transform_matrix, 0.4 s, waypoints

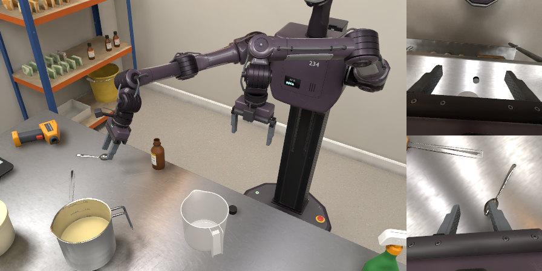R 689 -503 960, 39 -27 -88, -52 -85 3, 50. L 512 -30 1114, 0 0 -100, 0 100 0, 110. Camera 1388 319 1804, -69 -41 -60, -52 85 1
right matrix: 0.760 -0.518 0.394 0.689 -0.443 -0.855 -0.269 -0.503 0.476 0.030 -0.879 0.960; gripper: 0.050
left matrix: -1.000 0.000 -0.001 0.512 0.000 1.000 0.002 -0.030 0.001 0.002 -1.000 1.114; gripper: 0.110

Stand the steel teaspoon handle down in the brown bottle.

right matrix: 0.452 -0.847 0.280 0.675 -0.694 -0.531 -0.485 -0.519 0.560 0.025 -0.828 0.961
left matrix: -1.000 0.000 0.000 0.512 0.000 1.000 0.001 -0.030 0.000 0.001 -1.000 1.114
